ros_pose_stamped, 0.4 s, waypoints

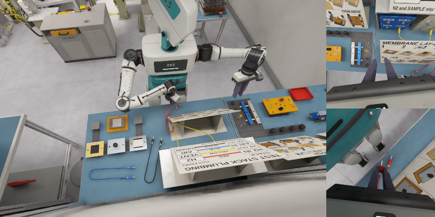R 231 14 61, -9 12 -99, 78 63 0, 14. L 355 381 309, 20 5 -98, 24 -97 0, 28. Base. Camera 795 -100 1060, -46 3 -89, 9 100 -1
right_pose: {position: {x: 0.2310, y: 0.0136, z: 0.0613}, orientation: {x: -0.430, y: -0.900, z: -0.035, w: 0.067}}
right_gripper: {position: 0.0143}
left_pose: {position: {x: 0.3551, y: 0.3812, z: 0.3092}, orientation: {x: -0.987, y: -0.122, z: -0.104, w: 0.013}}
left_gripper: {position: 0.0284}
base: {forward: 0.0000, left: 0.0000, turn_left: 0.000}

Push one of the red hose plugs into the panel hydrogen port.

right_pose: {position: {x: 0.3001, y: -0.0809, z: 0.1654}, orientation: {x: -0.625, y: -0.771, z: -0.078, w: 0.092}}
right_gripper: {position: 0.0005}
left_pose: {position: {x: 0.3548, y: 0.3810, z: 0.3094}, orientation: {x: -0.987, y: -0.122, z: -0.104, w: 0.014}}
base: {forward: 0.0001, left: 0.0000, turn_left: 0.000}
